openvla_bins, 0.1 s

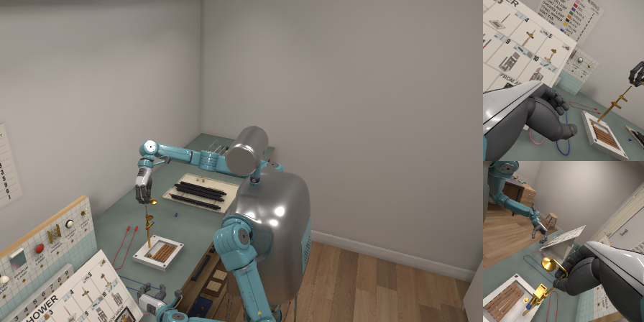R -399 166 1484, 6 95 31, -23 32 -92, 1, tips 15 37 124, 21 51 124, 3 54 125. L -317 461 1288, -5 -21 98, 100 3 6, 31, tips 15 -23 125, 21 -70 125, 4 -70 125. Base. Camera 1125, 6 -89 -46

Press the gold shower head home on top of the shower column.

128 128 128 128 128 128 0 128 128 128 128 128 128 128 128 128 128 128 128 128 128 128 83 128 128 128 128 128 128 128 128 128 128 128 128
